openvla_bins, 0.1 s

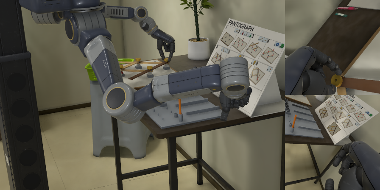R 232 52 1322, -2 80 59, 32 -56 77, 16, tips 18 25 107, 17 68 108, 6 43 74, -10 40 66, -22 39 60. L 112 -172 2190, 7 94 34, -100 6 4, 3, tips 2 -33 124, 28 -57 126, 7 -45 69, -10 -42 62, -22 -41 55. Base. Camera 629, -6 -94 -33

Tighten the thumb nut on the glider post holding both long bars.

128 128 128 128 128 128 43 128 128 128 128 128 128 128 128 128 128 128 128 128 128 128 128 128 128 128 128 128 14 127 129 128 129 127 128 128 128 128 128 128 128 128 128 128 128 128 128
